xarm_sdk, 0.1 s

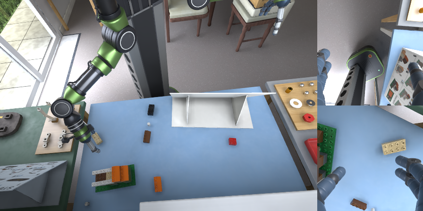R 197 -520 122, 0 -1 -100, -99 11 0, 84, tips 0 -51 145, 12 50 146, -12 50 146. L 328 441 329, 0 0 -100, 82 -58 0, 126, tips 0 75 145, 12 -74 147, -12 -74 147. Base. Camera 634 -374 863, -46 24 -86, 60 79 -10
right.set_servo_cartesian([196.9, -520.0, 121.6, -180.0, -0.6, -96.6])
right.set_gripper_position(564)
right.move_thumb(0.0, -50.8, 145.2)
right.move_index(11.5, 49.9, 146.4)
right.move_middle(-11.5, 50.1, 146.2)
left.set_servo_cartesian([327.9, 441.2, 328.7, 179.9, 0.1, 54.8])
left.set_gripper_position(850)
left.move_thumb(0.0, 75.2, 145.4)
left.move_index(11.5, -74.1, 146.5)
left.move_middle(-11.5, -74.1, 146.5)
base.move(0.0, 0.0, 0.0)

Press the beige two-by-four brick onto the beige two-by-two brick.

right.set_servo_cartesian([143.8, -522.2, 97.3, -180.0, -0.6, -90.1])
right.move_thumb(0.0, -50.8, 145.3)
right.move_index(11.5, 50.7, 146.2)
right.move_middle(-11.5, 50.9, 146.1)
left.set_servo_cartesian([327.7, 441.2, 328.7, 179.9, 0.1, 54.8])
